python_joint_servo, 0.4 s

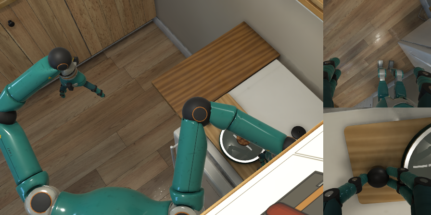R joints 150 30 107 118 -116 -70 -147, 304 -527 908, 0 0 -100, 79 62 0, 30, tips 0 -24 145, 12 23 146, -12 23 146. L joints 128 66 -58 93 -70 115 -28, 495 183 1064, 0 0 -100, 0 -100 0, 126, tips 0 75 145, 12 -74 147, -12 -74 147. Torso joints 354. Base. Camera -41 -253 2141, 42 11 -90, 10 -99 -8
right.servo_j([2.618, 0.527, 1.871, 2.052, -2.026, -1.226, -2.560])
right.gripper.move(0.030)
right.move_thumb(0.000, -0.024, 0.145)
right.move_index(0.012, 0.023, 0.146)
right.move_middle(-0.012, 0.023, 0.146)
left.servo_j([2.232, 1.160, -1.017, 1.624, -1.229, 2.011, -0.482])
left.gripper.move(0.126)
left.move_thumb(0.000, 0.075, 0.145)
left.move_index(0.012, -0.074, 0.147)
left.move_middle(-0.012, -0.074, 0.147)
torso.move(0.354)
base.move(0.000, 0.000, 0.000)

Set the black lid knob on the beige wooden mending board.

right.servo_j([2.597, 0.532, 1.898, 2.064, -1.993, -1.199, -2.567])
right.gripper.move(0.017)
right.move_thumb(0.000, -0.023, 0.145)
right.move_index(0.012, 0.022, 0.146)
right.move_middle(-0.012, 0.022, 0.146)
left.servo_j([2.233, 1.157, -1.018, 1.622, -1.230, 2.012, -0.481])
